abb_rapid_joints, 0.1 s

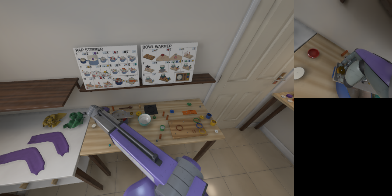R joints -23 81 158 -33 -62 65, 732 209 107, 0 1 -100, 86 -51 0, 18, tips 14 30 121, 24 63 122, 5 63 122, -8 28 68, -16 30 58. Torso joints 708. Base. Camera 31 137 892, 66 -31 -69, -43 -90 0
MoveAbsJ [-23.4,81.1,158.0,-33.2,-61.6,65.2], vmax, fine, tool0;
g_MoveTo 17.6;
Set_thumb [13.6,30.3,121.1];
Set_index [24.2,63.2,122.4];
Set_middle [4.7,62.6,122.0];
Set_ring [-8.1,28.1,67.8];
Set_little [-16.3,30.2,58.3];
Set_torso [707.6];
Set_base [0.0,0.0,0.0];

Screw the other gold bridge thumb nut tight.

MoveAbsJ [-24.4,81.2,169.5,-35.9,-66.9,72.9], vmax, fine, tool0;
g_MoveTo 2.0;
Set_thumb [18.8,61.5,106.2];
Set_index [21.5,47.4,117.5];
Set_middle [4.9,47.6,115.1];
Set_ring [-8.2,28.4,64.6];
Set_little [-16.5,31.1,57.2];
